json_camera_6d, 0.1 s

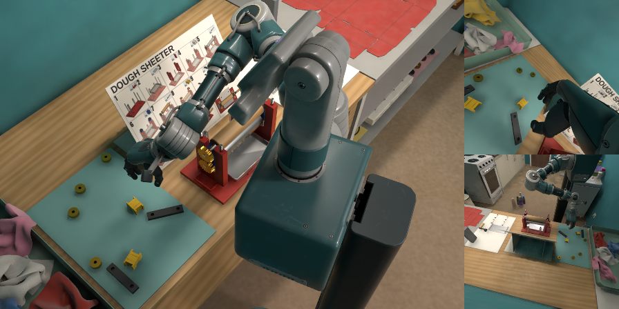R -214 58 1253, 1 61 79, -89 -36 29, 46, tips 15 16 124, 24 78 125, 6 78 125, -10 40 66, -21 39 60. Base. Camera 1220, 0 -60 -80
{"arm": {"position": [-0.214, 0.058, 1.253], "rotation": [-0.461, 0.703, -0.541, -0.887, -0.360, 0.289], "gripper": 0.046, "thumb": [0.015, 0.016, 0.124], "index": [0.024, 0.078, 0.125], "middle": [0.006, 0.078, 0.125], "ring": [-0.010, 0.040, 0.066], "little": [-0.021, 0.039, 0.060]}, "base": [0.000, 0.000, 0.000]}

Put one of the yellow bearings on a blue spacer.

{"arm": {"position": [-0.231, 0.105, 1.241], "rotation": [-0.437, 0.712, -0.549, -0.899, -0.364, 0.244], "gripper": 0.046, "thumb": [0.015, 0.016, 0.124], "index": [0.024, 0.077, 0.125], "middle": [0.006, 0.077, 0.125], "ring": [-0.010, 0.040, 0.066], "little": [-0.021, 0.039, 0.060]}, "base": [0.000, 0.000, 0.000]}
